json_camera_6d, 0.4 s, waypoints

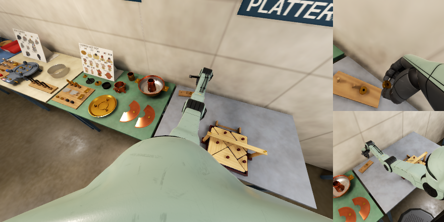R 286 -232 1010, 0 54 84, 31 -80 51, 19, tips 19 37 148, 31 75 150, 8 74 150, -13 51 67. Base. Camera 1678, 0 -54 -84
{"arm": {"position": [0.286, -0.232, 1.010], "rotation": [-0.952, -0.257, 0.164, 0.305, -0.803, 0.511], "gripper": 0.019, "thumb": [0.019, 0.037, 0.148], "index": [0.031, 0.075, 0.150], "middle": [0.008, 0.074, 0.150], "ring": [-0.013, 0.051, 0.067]}, "base": [0.000, 0.000, 0.000]}

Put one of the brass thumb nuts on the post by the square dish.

{"arm": {"position": [0.287, -0.284, 0.928], "rotation": [-0.952, -0.257, 0.164, 0.305, -0.803, 0.512], "gripper": 0.004, "thumb": [0.020, 0.052, 0.145], "index": [0.029, 0.066, 0.147], "middle": [0.008, 0.068, 0.147], "ring": [-0.013, 0.051, 0.068]}, "base": [0.000, 0.000, 0.000]}
